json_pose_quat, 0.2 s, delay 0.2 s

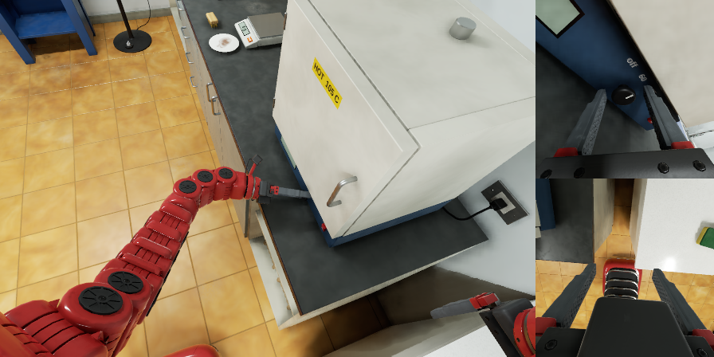R 647 26 323, 0 0 -100, 0 -100 0, 80. L 634 442 48, 92 -34 -18, 0 -47 88, 52. Camera 344 125 785, 24 46 -85, 94 -34 8
{"right": {"position": [0.647, 0.026, 0.323], "rotation": [0.001, 1.000, 0.000, -0.001], "gripper": 0.080}, "left": {"position": [0.634, 0.442, 0.048], "rotation": [0.430, 0.715, 0.285, 0.473], "gripper": 0.052}}

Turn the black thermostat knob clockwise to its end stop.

{"right": {"rotation": [0.000, 1.000, 0.001, -0.002]}, "left": {"position": [0.636, 0.441, 0.047], "rotation": [0.429, 0.715, 0.285, 0.472], "gripper": 0.044}}
